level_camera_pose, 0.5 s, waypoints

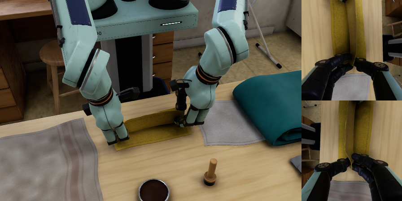R -92 597 543, 12 95 29, 26 26 -93, 0, tips 0 -9 175, 15 8 176, -15 7 176. L 86 597 597, -26 95 19, -26 -26 93, 0, tips 0 9 175, 15 -8 176, -15 -6 175. Camera 630, 0 67 74, 100 0 0
R477649386512595529526526407000t500500500i500500500m500500500 L522649399474595519474474593000t500500500i500500500m500500500

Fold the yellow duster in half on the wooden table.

R477649384514596523527519405033t500480502i500519502m500519502 L522650398476596512473482595032t500519501i500481502m500480503
